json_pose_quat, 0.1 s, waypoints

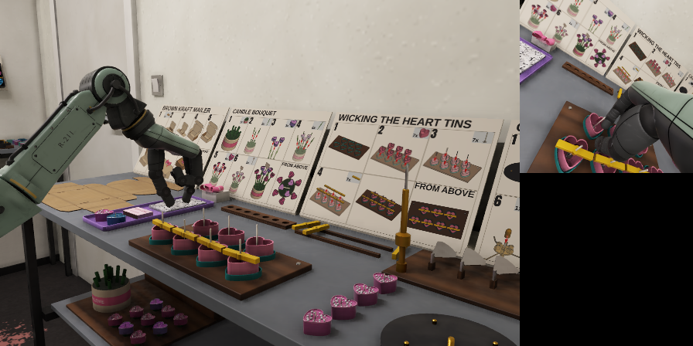R 481 29 109, 7 -1 -100, 98 -20 7, 6, tips 20 38 148, 21 74 150, 8 52 89, -13 49 80. Base. Camera -26 -736 329, 68 71 -19, 72 -70 0
{"arm": {"position": [0.481, 0.029, 0.109], "rotation": [0.027, 0.774, 0.632, 0.023], "gripper": 0.006, "thumb": [0.020, 0.038, 0.148], "index": [0.021, 0.074, 0.150], "middle": [0.008, 0.052, 0.089], "ring": [-0.013, 0.049, 0.080]}, "base": [0.000, 0.000, 0.000]}

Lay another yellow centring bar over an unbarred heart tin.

{"arm": {"position": [0.497, 0.019, 0.109], "rotation": [0.029, 0.800, 0.599, 0.021], "gripper": 0.004, "thumb": [0.020, 0.039, 0.148], "index": [0.021, 0.072, 0.149], "middle": [0.008, 0.053, 0.089]}}
